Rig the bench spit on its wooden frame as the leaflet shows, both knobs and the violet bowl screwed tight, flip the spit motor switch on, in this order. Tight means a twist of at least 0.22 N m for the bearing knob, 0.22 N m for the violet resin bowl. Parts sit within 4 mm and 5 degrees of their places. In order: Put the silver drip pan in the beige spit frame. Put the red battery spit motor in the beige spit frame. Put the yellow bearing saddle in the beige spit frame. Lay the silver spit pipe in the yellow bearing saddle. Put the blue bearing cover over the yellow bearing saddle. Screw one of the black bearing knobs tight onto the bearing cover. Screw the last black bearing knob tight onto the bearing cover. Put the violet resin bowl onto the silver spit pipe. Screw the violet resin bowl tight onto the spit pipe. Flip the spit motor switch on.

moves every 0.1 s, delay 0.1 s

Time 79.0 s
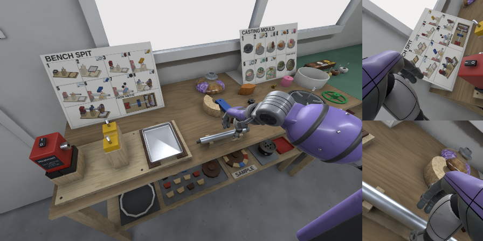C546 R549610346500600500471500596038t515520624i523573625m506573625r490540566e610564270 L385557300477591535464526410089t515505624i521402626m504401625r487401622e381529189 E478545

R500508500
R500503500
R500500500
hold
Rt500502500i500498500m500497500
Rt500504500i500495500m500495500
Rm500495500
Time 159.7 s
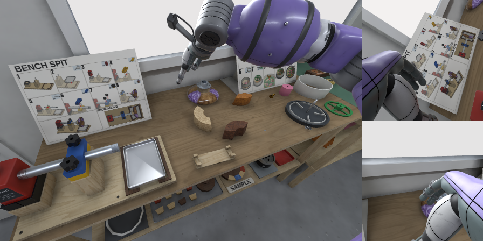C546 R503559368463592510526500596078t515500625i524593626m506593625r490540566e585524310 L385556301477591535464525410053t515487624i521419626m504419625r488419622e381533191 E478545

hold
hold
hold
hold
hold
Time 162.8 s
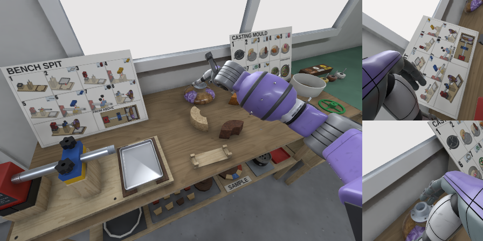C546 R526584399441560554568500573078t515500625i524593626m506593625r490540566e586565298 L385557301477591535464526410053t515487624i521419626m504419625r488419622e381533190 E478545

R518528524510513509500
R514528520509511507500
R510525514507508505500
R505515507
R501505502
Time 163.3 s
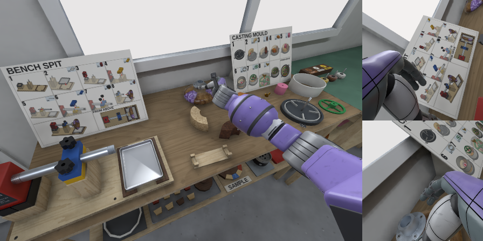C546 R534597410446543572580500560078t515500625i524593626m506593625r490540566e577576296 L385556301477591535464526410053t515487624i521419626m504419625r488419622e381533190 E478545

hold
hold
hold
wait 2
R499500500
hold
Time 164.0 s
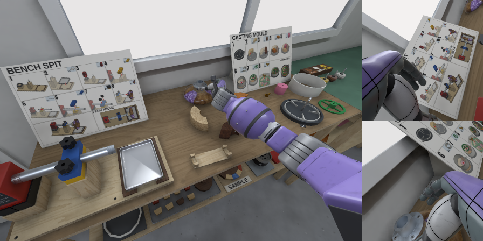C546 R534598410446542573580500560078t515500625i524593626m506593625r490540566e576576296 L385556301477591535464526410053t515487624i521419626m504419625r488419622e381533190 E478545

hold
hold
R496505506
R491510511e484500508
R489512513e481499509
R490511512e480500508
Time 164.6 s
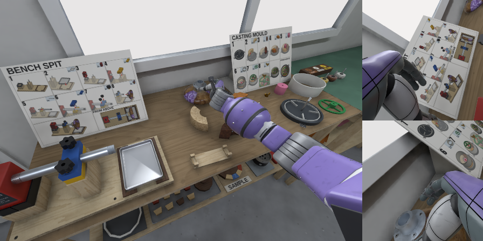C546 R531600414446542573580500560078t515500625i524593626m506593625r490540566e571576299 L385556301477591535464526410053t515487624i521419626m504419625r488419622e381533190 E478545

R491511512e479500508
R492511511e480499508
R495507507
hold
hold
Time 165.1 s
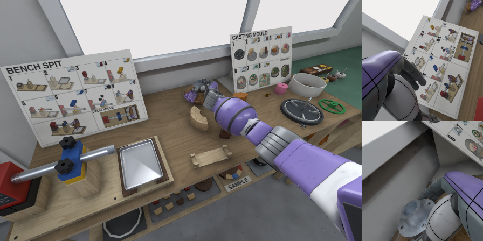C546 R527605419446542573580500560078t515500625i524593626m506593625r490540566e563575302 L385556301477591535464526410053t515487624i521419626m504419625r488419622e381533190 E478545

hold
Rt500501500i500499500m500497500
Rt500507500i500493500m500492500
Rt500510500i500490500m500488500
Rt500510500i500490500m500488500
Rt500510500i500503500m500495500
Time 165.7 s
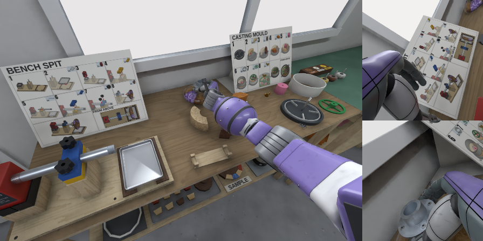C546 R528605419446543573580500560063t515508625i524587626m507585626r490540566e563575302 L385556301477591535464526410053t515487624i521419626m504419625r488419622e381533190 E478545

Rt500497500m499494500
Rt501496500
hold
Ri500502499m499494499
Rt501507500i500498500m499495499
Rt501524498i499489501m499488497r500500497
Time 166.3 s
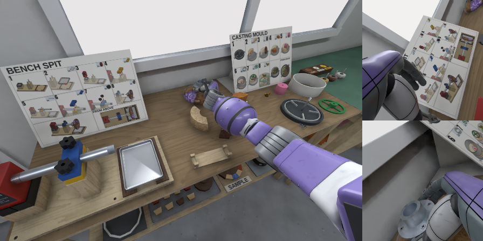C546 R528605419446542573580499560066t515506625i524591625m507583626r490540566e563575302 L385556301477591535464526410053t515487624i521419626m504419625r488419622e381533190 E478545

Rt503539493i499481500m499480495
Rt504538491i499481499m499478493r500500497
Rt505538489i499478497m499474492r500500497
hold
Rt505538489r500500497
R499500500t506538490i498481498m498476493r500500497
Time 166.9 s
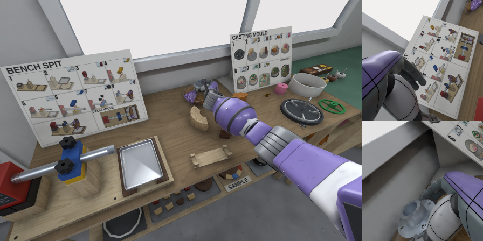C546 R527605419446543573580499560055t514513624i524585626m508580625r490541561e563575302 L385556301477591535464526410053t515487624i521419626m504419625r488419622e381533190 E478545

R500495500t506536491i498482498m498478494
R499488500t505533492i498484498m498479494r500501497
R498476498500500500500t505530494i499485499m498480495r500501497
R496465494499499498500t503528495i499486499m499482496
R491464483496497493500t502527495i500487499m499483496r500501498
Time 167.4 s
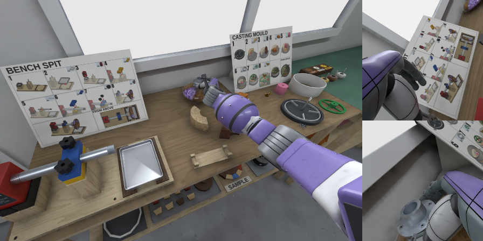C546 R527598418447543573580499560055t516513624i523586626m506579625r490542557e565574301 L385556301477591535464526410053t515487624i521419626m504419625r488419622e381533190 E478545

R484469473494494489500t501526495m499484496e523487501
R479478466493493486500r500501499e519488501
R477486465494492485500e513492500
R478494465495492484500e507496500
R478497465495492484500e504497501
